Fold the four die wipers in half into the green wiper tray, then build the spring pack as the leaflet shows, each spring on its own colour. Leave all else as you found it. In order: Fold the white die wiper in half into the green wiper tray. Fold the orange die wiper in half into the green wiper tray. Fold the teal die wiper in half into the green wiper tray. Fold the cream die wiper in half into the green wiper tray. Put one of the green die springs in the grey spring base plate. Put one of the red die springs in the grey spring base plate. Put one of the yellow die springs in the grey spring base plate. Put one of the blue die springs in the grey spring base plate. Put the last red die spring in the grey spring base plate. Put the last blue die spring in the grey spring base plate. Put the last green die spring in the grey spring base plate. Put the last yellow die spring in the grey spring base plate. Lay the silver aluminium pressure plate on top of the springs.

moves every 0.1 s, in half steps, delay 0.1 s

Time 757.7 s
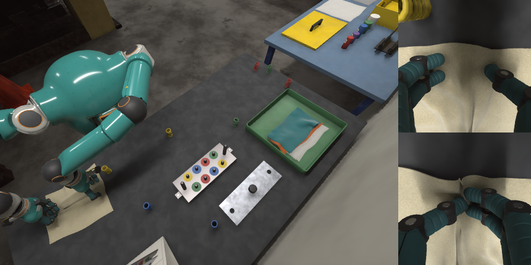C559 R346692275499600501439498579000t500495642i512507644m488508645e283602297 L382692299499600502553503415046t500532645i512468646m488469647e440618344

hold
L500510500t500496500i500504500m500504500
Lm500505500
hold
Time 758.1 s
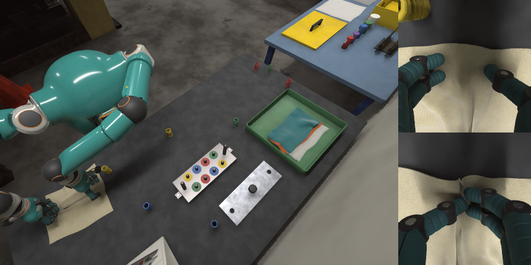C559 R345692275499600501439498579000t500494642i512507644m488508645e283602297 L382692299499600502553502415045t500532645i512468646m488470647e440618344

Lt500495500i500505500m500505500
Lm500505500
Lm500505500
Lt500499500i500501500m500505500
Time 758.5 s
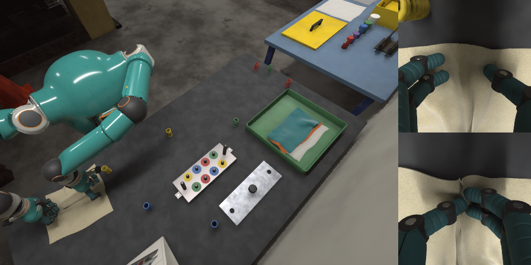C559 R345692275499600501439498579000t500494642i512507644m488508645e283602297 L382692299499600502553502415042t500531646i512469647m488475647e440618344

Lt500500499m500505500
Lt500500499m500505500
Lt500500501m500505500
Lt500501501m500505500
Lt500498500i500502500m500502499
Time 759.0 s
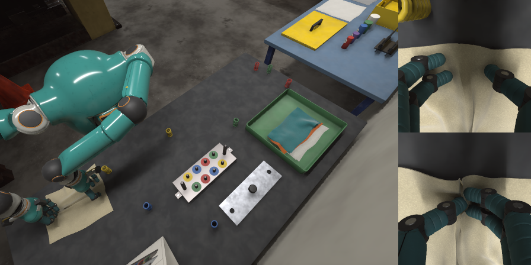C559 R345692275499600501439498579000t500494642i512507644m488508645e283602297 L382692300498600502553503415042t500533645i512470647m488478647e440618344

Lt500492499i500507499m500507498
Lt500485496i500511497m500512496
Lt500482495i500514497m500513496
Lt500483495i500513497m500511496
Lt500489497i500511498m500509498
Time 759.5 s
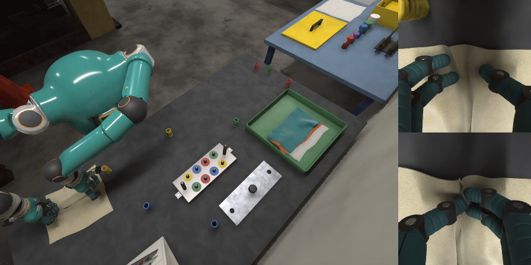C559 R345692275499600502439498579000t500494642i512507644m488508645e283602297 L382692300499600502553503415018t500519642i512478644m488489643e440618343

Lt500493499i500511499m500507499
Lt500494500i500508499m500506500
Lt500495500i500507499m500505499
Lt500494499i500508498m500506499
